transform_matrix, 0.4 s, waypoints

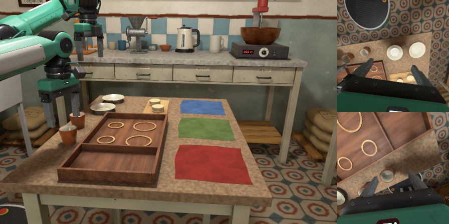R 499 106 96, 0 -1 -100, 0 -100 1, 87. L 375 401 232, 0 0 -100, 0 100 0, 110. Base. Camera 1058 -435 373, -37 87 -34, 92 39 1
right matrix: 1.000 -0.001 0.001 0.499 -0.001 -1.000 -0.005 0.106 0.001 0.005 -1.000 0.096; gripper: 0.087
left matrix: -1.000 -0.001 -0.002 0.375 -0.001 1.000 -0.002 0.401 0.002 -0.002 -1.000 0.232; gripper: 0.110
base: 0.000 0.000 0.000

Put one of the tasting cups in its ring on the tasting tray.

right matrix: 1.000 -0.001 0.001 0.483 -0.001 -1.000 0.002 0.126 0.001 -0.002 -1.000 0.087; gripper: 0.094
left matrix: -1.000 -0.001 -0.001 0.375 -0.001 1.000 -0.001 0.401 0.001 -0.001 -1.000 0.232
